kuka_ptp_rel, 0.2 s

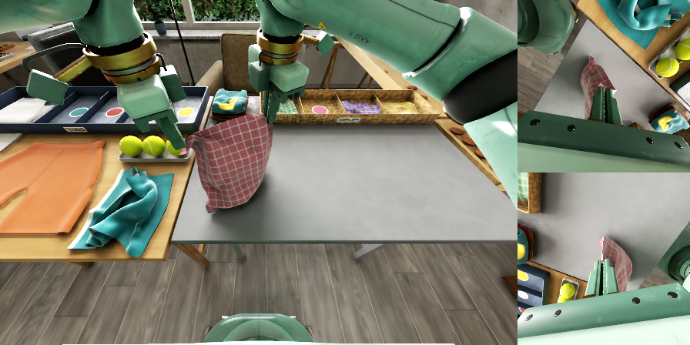R joints 114 15 -76 86 137 -127 -6, 553 -24 983, 10 6 -99, -83 -55 -12, 2. L joints 127 42 -86 117 148 -117 52, 457 148 995, 7 -4 -100, 90 43 5, 2. Torso joints 181. Base. Head 0 52. Camera 216 0 1205, 62 0 -78, 0 -100 0

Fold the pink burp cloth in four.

R: PTP_REL {A1 2.50, A2 2.14, A3 -0.77, A4 -0.01, A5 0.97, A6 0.67, A7 4.00}
R: GRIP(5.0)
L: PTP_REL {A1 -0.44, A2 -2.15, A3 1.48, A4 -4.83, A5 -0.28, A6 -2.00, A7 -5.73}
L: GRIP(2.7)
